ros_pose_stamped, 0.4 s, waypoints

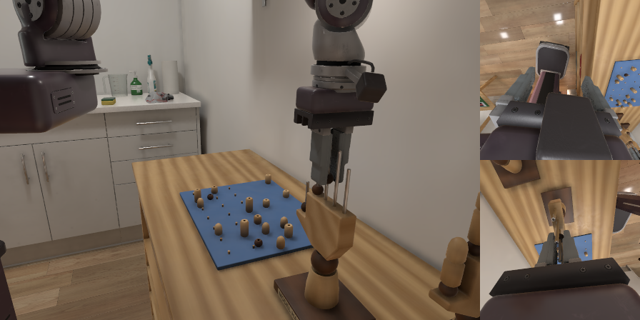R -128 -610 231, 1 1 -100, -25 97 1, 16. L 346 -48 276, 0 0 -100, 0 -100 0, 94. Base. Camera -555 -450 394, 95 -7 -31, -8 -100 0
right_pose: {position: {x: -0.1285, y: -0.6100, z: 0.2309}, orientation: {x: -0.125, y: 0.992, z: 0.004, w: 0.004}}
right_gripper: {position: 0.0164}
left_pose: {position: {x: 0.3461, y: -0.0484, z: 0.2761}, orientation: {x: -1.000, y: 0.000, z: -0.001, w: 0.000}}
left_gripper: {position: 0.0940}
base: {forward: 0.0000, left: 0.0000, turn_left: 0.000}

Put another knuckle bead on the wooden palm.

right_pose: {position: {x: -0.1283, y: -0.6099, z: 0.2085}, orientation: {x: -0.120, y: 0.993, z: 0.004, w: 0.004}}
right_gripper: {position: 0.0314}
left_pose: {position: {x: 0.3461, y: -0.0481, z: 0.2761}, orientation: {x: -1.000, y: 0.000, z: -0.001, w: 0.000}}
base: {forward: -0.0001, left: -0.0001, turn_left: 0.001}
